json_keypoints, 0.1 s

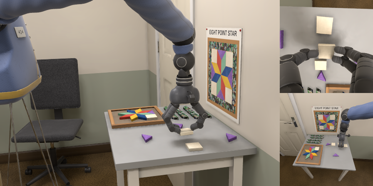R 767 -220 43, 0 0 -100, -100 -7 0, 39, tips 0 -33 158, 15 31 160, -15 27 159. Base. Camera 535 -1298 446, 6 97 -22, 100 -7 -4
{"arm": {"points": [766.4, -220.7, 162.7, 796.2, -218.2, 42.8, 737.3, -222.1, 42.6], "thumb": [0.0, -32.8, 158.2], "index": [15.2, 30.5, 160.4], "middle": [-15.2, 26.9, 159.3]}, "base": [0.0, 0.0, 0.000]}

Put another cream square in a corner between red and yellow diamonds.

{"arm": {"points": [744.9, -194.3, 177.1, 766.6, -192.3, 57.1, 723.6, -195.3, 57.0], "thumb": [0.0, -28.5, 157.2], "index": [15.2, 24.0, 158.3], "middle": [-15.2, 24.6, 158.3]}}
